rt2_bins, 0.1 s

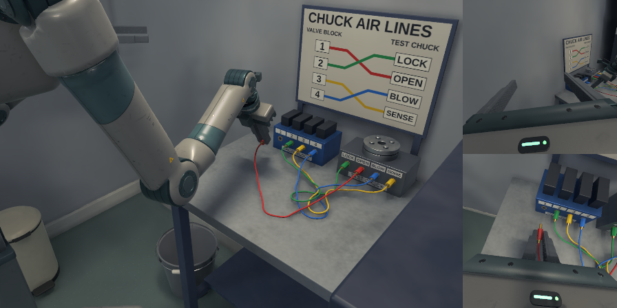R 671 -151 89, 51 7 -86, 14 -99 0, 14. L 589 322 365, 84 -54 -7, -54 -84 -2, 128. Base. Camera -135 -795 629, 62 61 -50, 69 -72 -2

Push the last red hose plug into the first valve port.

0 137 129 122 128 129 123 255 128 128 128 128 128 128 0 128 128 128
